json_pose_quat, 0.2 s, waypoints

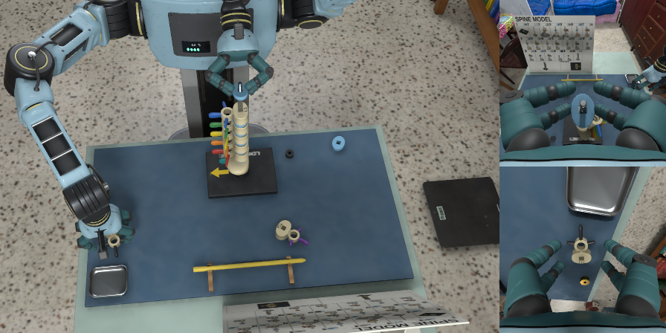R 550 -259 71, -11 -2 -99, 17 -99 0, 58, tips 19 -37 131, 19 37 131, -19 37 131, -19 -37 131. L 398 49 338, 87 0 -50, 0 -100 0, 19, tips 19 20 107, 19 -16 106, -19 -22 109, -19 22 109. Base. Camera 1106 1 1219, -53 5 -85, 8 100 1
{"right": {"position": [0.550, -0.259, 0.071], "rotation": [0.005, 0.995, 0.086, -0.055], "gripper": 0.058, "thumb": [0.019, -0.037, 0.131], "index": [0.019, 0.037, 0.131], "middle": [-0.019, 0.037, 0.131], "ring": [-0.019, -0.037, 0.131]}, "left": {"position": [0.398, 0.049, 0.338], "rotation": [0.000, 0.866, -0.003, 0.500], "gripper": 0.019, "thumb": [0.019, 0.020, 0.107], "index": [0.019, -0.016, 0.106], "middle": [-0.019, -0.022, 0.109], "ring": [-0.019, 0.022, 0.109]}, "base": [0.000, 0.000, 0.000]}

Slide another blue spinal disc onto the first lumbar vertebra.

{"right": {"rotation": [0.005, 0.995, 0.088, -0.053], "gripper": 0.059, "thumb": [0.019, -0.038, 0.131], "index": [0.019, 0.038, 0.131], "ring": [-0.019, -0.036, 0.131]}, "left": {"position": [0.398, 0.049, 0.311], "rotation": [0.000, 0.866, 0.000, 0.499], "index": [0.019, -0.015, 0.105], "middle": [-0.019, -0.015, 0.106], "ring": [-0.019, 0.015, 0.105]}}
